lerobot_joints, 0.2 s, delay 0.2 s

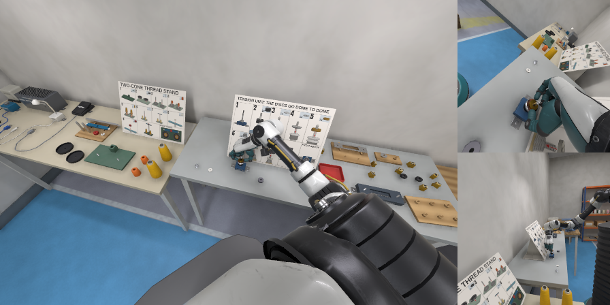R joints 7 39 97 66 -76 -43, 435 -349 50, -3 3 -100, 67 74 0, 12, tips 17 28 106, 18 66 108, 6 43 74, -10 40 66, -21 39 60. Torso joints 440. Base. Head -32 50. Camera 57 -46 688, 54 -34 -77, -53 -85 0
{"j1.pos": 6.6, "j2.pos": 39.1, "j3.pos": 97.5, "j4.pos": 66.4, "j5.pos": -76.1, "j6.pos": -42.5, "grip.pos": 13, "thumb_x.pos": 17.2, "thumb_y.pos": 27.5, "thumb_z.pos": 106.3, "index_x.pos": 17.6, "index_y.pos": 66.5, "index_z.pos": 107.7, "middle_x.pos": 6.2, "middle_y.pos": 43.4, "middle_z.pos": 74.3, "ring_x.pos": -10.0, "ring_y.pos": 40.3, "ring_z.pos": 66.0, "little_x.pos": -21.4, "little_y.pos": 39.3, "little_z.pos": 59.9, "t1.pos": 439.6, "forward.pos": 0.0, "left.pos": 0.0, "turn_left.pos": 0.0, "pan.pos": -32.1, "tilt.pos": 50.0}

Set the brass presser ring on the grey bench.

{"j1.pos": 6.7, "j2.pos": 38.9, "j3.pos": 97.4, "j4.pos": 66.1, "j5.pos": -76.5, "j6.pos": -42.4, "grip.pos": 6, "thumb_x.pos": 17.2, "thumb_y.pos": 32.6, "thumb_z.pos": 106.2, "index_x.pos": 17.6, "index_y.pos": 61.5, "index_z.pos": 107.7, "middle_x.pos": 6.2, "middle_y.pos": 43.5, "middle_z.pos": 74.9, "ring_x.pos": -10.0, "ring_y.pos": 40.3, "ring_z.pos": 66.6, "little_x.pos": -21.2, "little_y.pos": 39.4, "little_z.pos": 60.0, "t1.pos": 439.6, "forward.pos": 0.0, "left.pos": 0.0, "turn_left.pos": 0.0, "pan.pos": -32.1, "tilt.pos": 50.0}
